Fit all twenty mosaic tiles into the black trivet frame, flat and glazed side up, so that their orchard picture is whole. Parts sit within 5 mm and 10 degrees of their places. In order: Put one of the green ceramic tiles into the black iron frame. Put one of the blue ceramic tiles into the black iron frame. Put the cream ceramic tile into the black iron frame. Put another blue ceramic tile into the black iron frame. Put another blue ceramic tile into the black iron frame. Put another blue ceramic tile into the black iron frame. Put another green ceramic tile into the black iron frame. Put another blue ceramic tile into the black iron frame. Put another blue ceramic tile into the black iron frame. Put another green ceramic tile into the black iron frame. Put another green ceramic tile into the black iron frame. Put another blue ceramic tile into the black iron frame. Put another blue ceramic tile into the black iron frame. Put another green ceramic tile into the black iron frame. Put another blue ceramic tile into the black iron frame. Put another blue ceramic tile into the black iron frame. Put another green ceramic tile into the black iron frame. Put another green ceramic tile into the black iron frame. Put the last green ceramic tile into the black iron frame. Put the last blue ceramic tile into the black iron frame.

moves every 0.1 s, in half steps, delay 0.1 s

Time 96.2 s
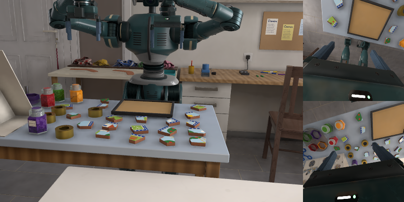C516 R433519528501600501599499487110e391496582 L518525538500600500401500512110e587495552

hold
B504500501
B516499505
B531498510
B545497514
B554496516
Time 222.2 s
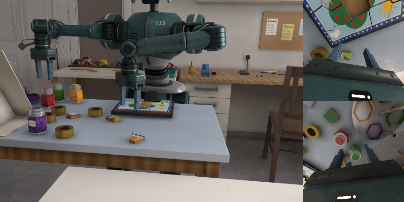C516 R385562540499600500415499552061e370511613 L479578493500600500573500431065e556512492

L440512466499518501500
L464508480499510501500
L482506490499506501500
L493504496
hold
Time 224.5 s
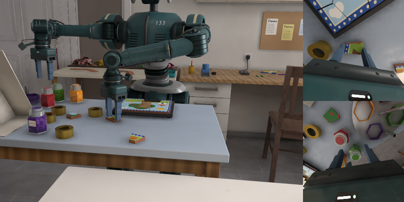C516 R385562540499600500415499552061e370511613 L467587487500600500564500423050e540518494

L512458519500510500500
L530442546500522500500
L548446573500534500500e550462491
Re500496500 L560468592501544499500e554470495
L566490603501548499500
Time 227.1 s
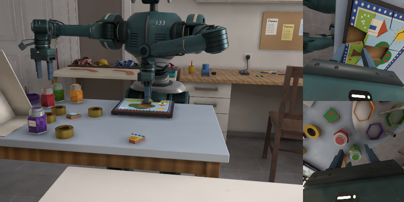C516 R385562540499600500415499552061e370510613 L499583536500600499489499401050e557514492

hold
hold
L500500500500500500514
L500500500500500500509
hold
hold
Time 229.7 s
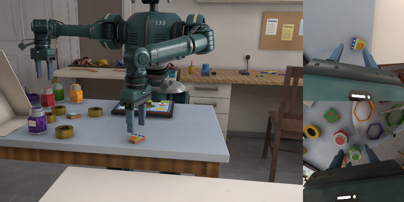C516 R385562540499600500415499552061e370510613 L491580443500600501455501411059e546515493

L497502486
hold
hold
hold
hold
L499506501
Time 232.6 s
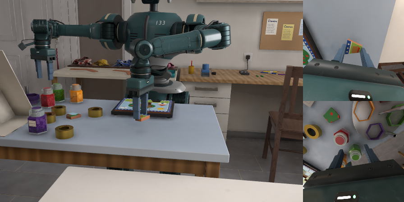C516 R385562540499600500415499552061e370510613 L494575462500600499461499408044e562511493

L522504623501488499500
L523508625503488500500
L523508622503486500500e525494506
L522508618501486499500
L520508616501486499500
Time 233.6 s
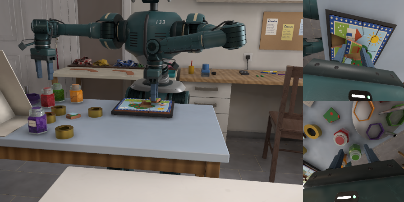C516 R385562540499600500415499552061e370510613 L506577525500600500484500401044e573510494

L509502541e483508497
L505504520
hold
hold
L497504500500498500500
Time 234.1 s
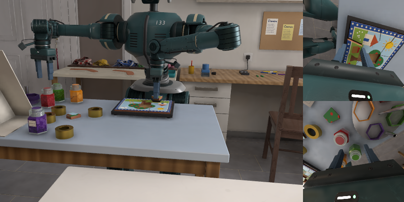C516 R385562540499600500415499552061e370510613 L508578536500600499488500401044e569512493

L496508501
L497512500
L500516500
L501514499
L500510500
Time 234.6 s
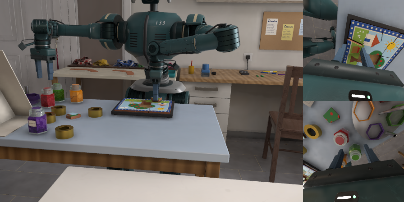C516 R385562540499600500415499552061e370510613 L508581536500600500489500401044e568513493

L500506500
hold
hold
hold
R500500500500500500504 L501500501500500500515
L501500501500500500506
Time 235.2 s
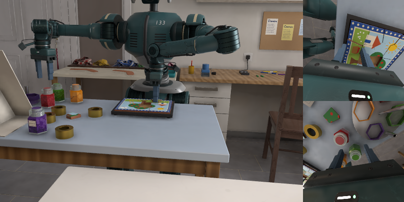C516 R385562540499600500415499552061e370510613 L508582536500600500489500401044e568514493

L500500500
R500500500500500500497
R500498494500498500500 L501492499
R500492486500492500500 L506478494
R501494463500480500500 L523464475
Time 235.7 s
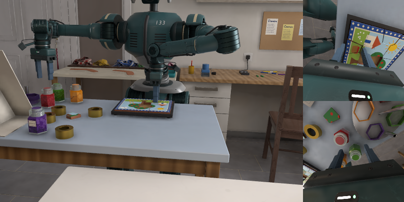C516 R385562540499600500414499552062e370510612 L508582536500600500489500401050e568514493

R500502434500464500500 L552450447
R502516412500454500500 L579448429
R500528405500450500500 L596458427
R500544414499454501500 L605470433
R500564428499462501500 L613476439
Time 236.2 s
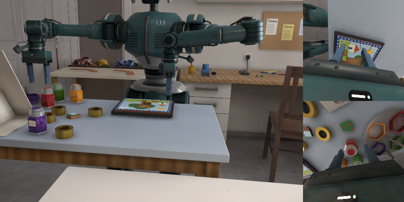C516 R385564521500600500402500521062e370510594 L524570522499600500489500401050e596507503

R501570449499474501500 L618478447
R501564472500484500500 L624480459
R497546489 L614484471
R497528497 L595490481
R499514501497500500500 L565496487
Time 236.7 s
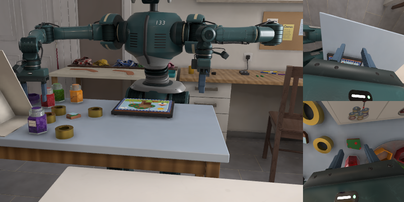C516 R385580509499600500400499499062e373515582 L555564509499600500489500401050e625510534

L538500494
L516500499
L504500499
hold
hold
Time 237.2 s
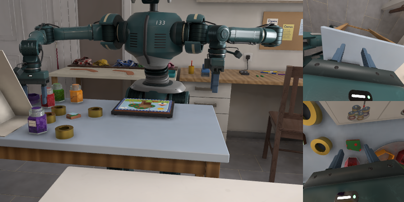C516 R385581510500600499400500499062e373515583 L564563507500600500489499401050e630512544

hold
R500506500
R500514500
R500524500
R500526500
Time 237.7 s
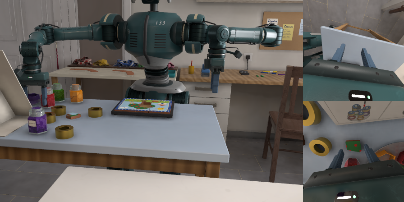C516 R385583510500600499400500499062e373516582 L564563507500600500489500401050e630512544

R500520500
R500512500
R500508500
hold
hold
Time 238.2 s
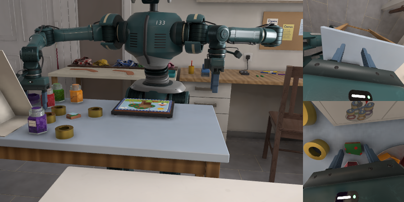C516 R385588510500600499400499499062e373518582 L564563507500600500489500401050e630512543

hold
R500498500500500500481
hold
hold
hold
hold
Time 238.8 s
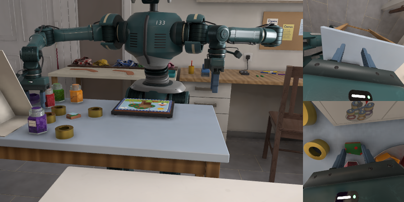C516 R385587510499600499400499499047e373518582 L564563507500600499489500401050e630512543

hold
R501492499500500500495
R503478497
R521460491e502482490
R554444478e508478473
R585444471501498501500e515482455
R608462471e521484444
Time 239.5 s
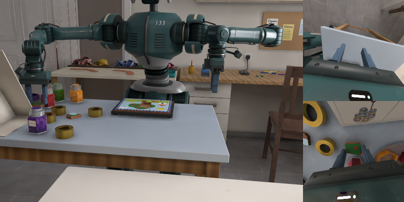C516 R390580507500600499400499499047e373514580 L564563507500600499489499401050e630512543

R619478474500498500500
R623486478500496500500
R625492485
R626500493500498497500
R624506500500498497500
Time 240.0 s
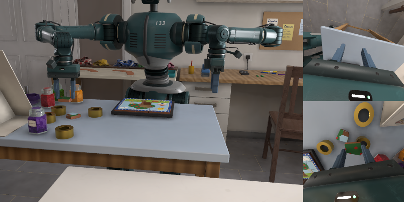C516 R422573501499600499400499496047e381512563 L564563507500600499489500401050e629512543

R622508505
R623508512500496500500
R623510518e558500442
R621510525500498500500
R621508533500498500500
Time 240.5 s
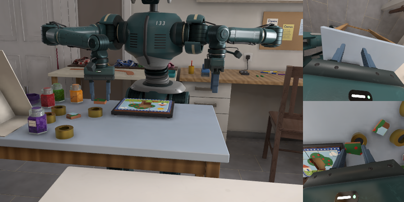C516 R455575503499600499400499494047e395514546 L564564507500600500489500401050e629512543

R618508536
R617514540499496499500
R604514539
R584512536
R559508527501498499500
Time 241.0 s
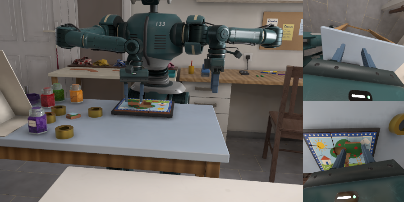C516 R486578512499600499400499492047e415516533 L564563507500600500489500401050e629513543

R532504516
R514502506
R504502501
hold
hold
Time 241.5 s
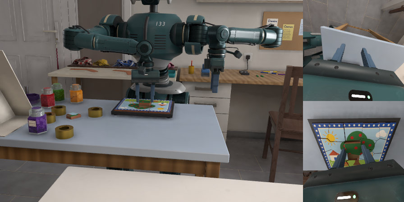C516 R495580516499600499400499491047e422517530 L564563507500600500489500401050e629513543

hold
R500502500
R500506500
R500512500
R501516499
R501514499
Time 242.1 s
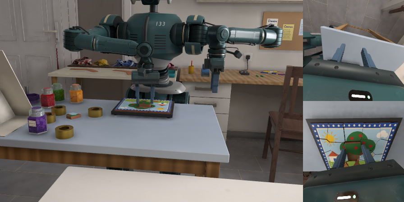C516 R495582516500600499400499491047e422518530 L564563507500600500489500401050e629513543

R500508500
R499504501
hold
R499502499
hold
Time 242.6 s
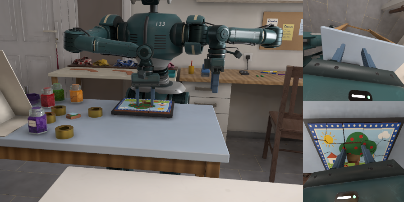C516 R495583516500600499400499491047e422519531 L564563507500600500489500401050e629513543

R500500500
hold
R500500500500502500514
R500500500500502500507
R500500500500500500500
hold
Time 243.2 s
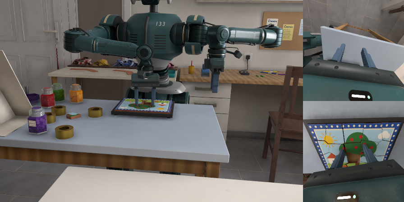C516 R495584516500600499400499492054e422520531 L564563507500600500489500401050e629513543

R500498500
R494486497500498500500
R485474493500494500500
R455466482500480500500
R426466472500468500500
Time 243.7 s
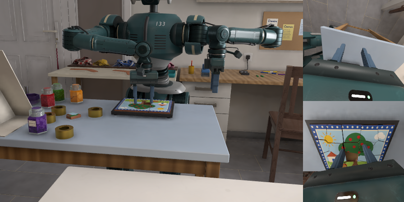C516 R493580515500600499401500488054e421518531 L564563507500600500489500401050e629513543

R402478464500460500500
R390492461500454500500
R388500461500452500500
R385502461500452500500
R386506462500452500500
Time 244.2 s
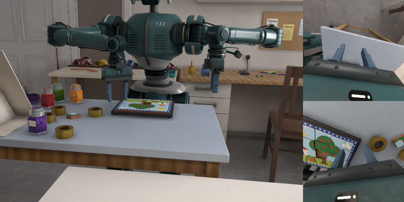C516 R465576505500600499413500450054e402514541 L564563507500600500489500401050e630513543

R386510462500452500500
R389510460499454501500
R398510460500456503500
R414514466501462501500
R434516475500472500500
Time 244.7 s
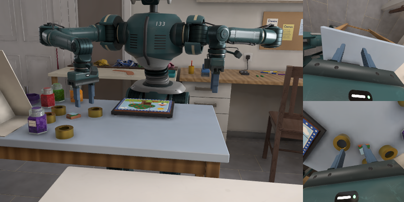C516 R435578494500600499442500419054e389515552 L564563507500600499489499401050e630513543

R461514485499484501500
R483510491499492501500
hold
R499502499
R500500500
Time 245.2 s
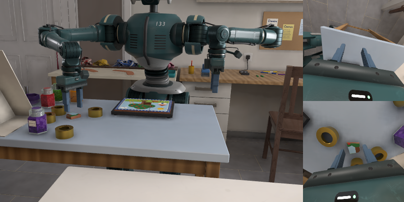C516 R428581491500600499451499413054e388516554 L564563507500600499489500401050e629513543

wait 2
R500506500
R500514500
R500524500
R501528499
R501524499
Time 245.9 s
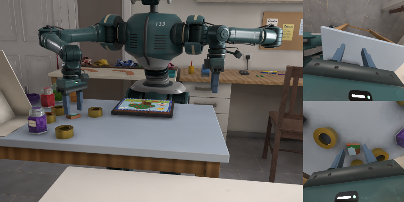C516 R428585491500600499451499413054e388518554 L564563507500600499489500401050e629513543

R501514499
R500506500
hold
hold
R500500500500500500482
hold
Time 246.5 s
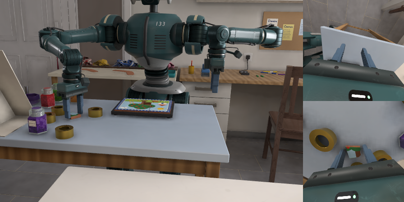C516 R428588491500600499451499413054e388519553 L564563507500600499489500401050e629513543

hold
hold
hold
hold
R500492500500500500495
R501480499
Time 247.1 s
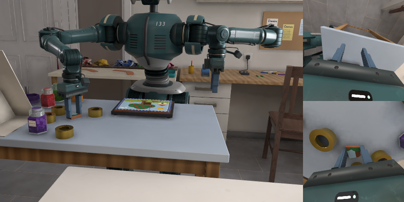C516 R428587491500600499451499413040e388519553 L564563507500600500489500401050e629513543

R510456502500506500500
R525428509500512500500e499460499
R550426524500524500500
R580448540500538500500
R598478547501546499500
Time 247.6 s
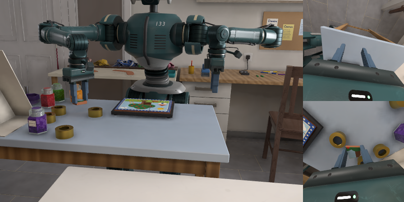C516 R436573495500600498439499421040e389513553 L564563507500600499489499401050e629513543

R604496550501550499500
R604510550501550499500
R604514550500552500500
R602514551500552500500
R602516554500552500500
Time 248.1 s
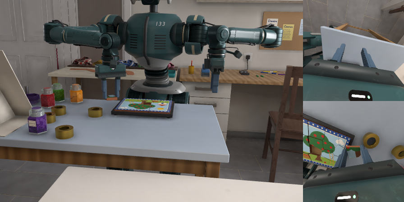C516 R464573508500600499410499456040e397512544 L564563507500600500489500401050e629513543

R604520553501550499500
R599518549501550499500
R590514541500546500500
R573512533500536500500
R549510519500524500500e544504482
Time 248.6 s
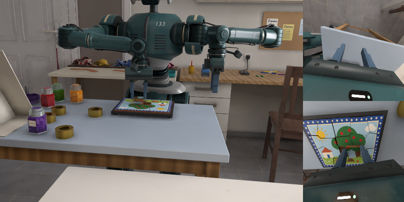C516 R490578521499600499400499499040e415516533 L564563507500600500489500401050e629513543

R528508509500514500500e524500491
R511504503
R504502501500502497500
hold
hold
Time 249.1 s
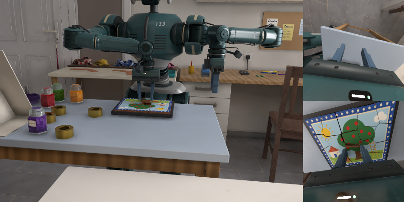C516 R496580523500600499400500508040e422517531 L564563507500600499489499401050e629513543

R501502499500502500500
R501506499
R500512497
R499516499
R500516500
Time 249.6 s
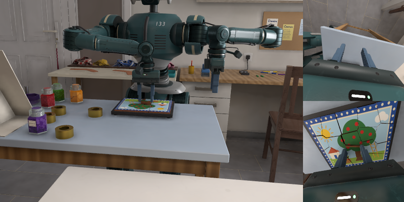C516 R496581523500600499400500509040e422518531 L564563507500600500489500401050e629513543

R500510500
R500506500
hold
R500502500
hold
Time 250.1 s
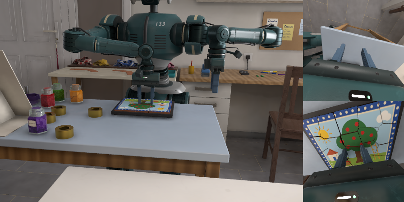C516 R496584523500600499400500509040e422519531 L564563507500600500489500401050e629513543

hold
hold
R500500500500500500526
hold
hold
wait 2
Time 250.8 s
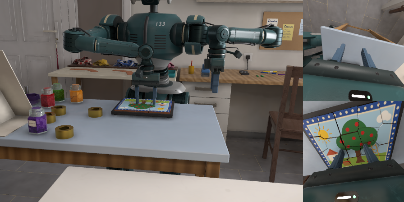C516 R496584523500600499400500509064e422519531 L564563507500600500489500401050e629513543

hold
R497492500
R490478501
R469460505
R439444512
R415434518
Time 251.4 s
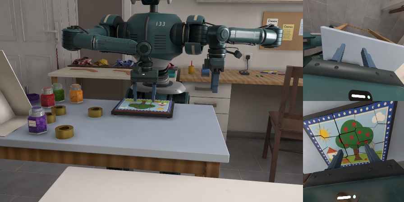C516 R493579523500600499400500509066e419517532 L564563507500600500489500401050e629513543

R401432524
R395434526
R392436523
R401444521
R416456517
